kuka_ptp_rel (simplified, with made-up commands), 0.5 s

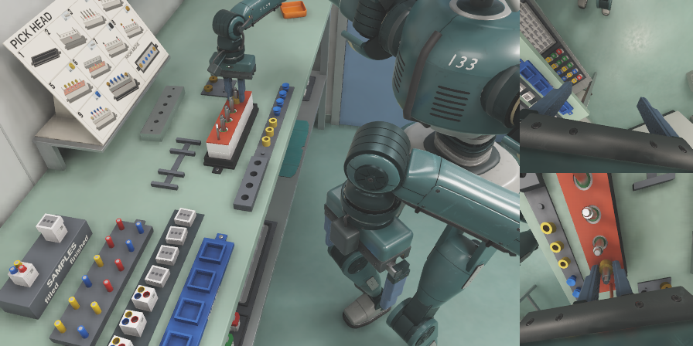R joints 105 101 -112 118 -96 85 -27, 304 -462 80, 1 0 -100, 71 -71 0, 22. L joints 99 46 -77 96 -81 109 -128, 466 229 265, 0 0 -100, 0 100 0, 110. Torso joints 429. Base. Camera 745 491 822, -33 -63 -70, -86 51 -6

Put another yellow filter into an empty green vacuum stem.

R: PTP_REL {A1 0.62, A2 0.28, A3 1.88, A4 0.41, A5 0.98, A6 2.27, A7 -0.02}
R: GRIP(33.9)
L: PTP_REL {A1 -0.01, A2 0.06, A3 0.01, A4 0.06, A5 0.01, A6 -0.02, A7 0.00}
